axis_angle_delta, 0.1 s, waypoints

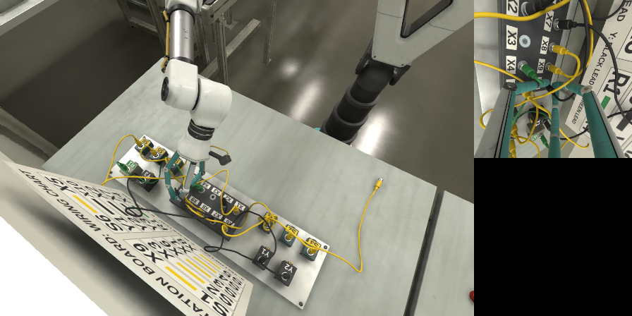R 673 -385 70, 61 -11 -78, 71 -36 61, 5, tips 0 -15 201, 2 3 200, -3 8 199. Base. Camera 771 -139 688, -40 -22 -89, -46 89 -2

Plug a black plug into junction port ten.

position: 0.4 0.0 -0.1; rotation: -0.51 0.34 -0.79 0.2; gripper: 0.0; thumb: 0.0 0.1 -0.1; index: -0.6 -0.3 -0.3; middle: 0.4 -0.8 -0.2
base: 0.0 0.0 0.0
